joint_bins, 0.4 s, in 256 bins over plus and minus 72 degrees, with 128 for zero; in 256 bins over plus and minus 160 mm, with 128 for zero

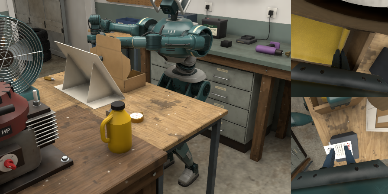R joints 95 72 -75 115 100 -107 -45, 379 -329 137, 0 0 -100, 100 0 0, 30. L joints 97 -15 -99 67 -79 83 -99, 406 -164 29, 0 0 -100, 0 -100 0, 4. Torso joints 304. Base. Camera 1461 1212 637, -64 -66 -40, -71 70 -1

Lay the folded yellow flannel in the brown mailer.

128 128 128 128 128 128 128 70 128 128 128 128 128 128 128 41 128 128 128 128
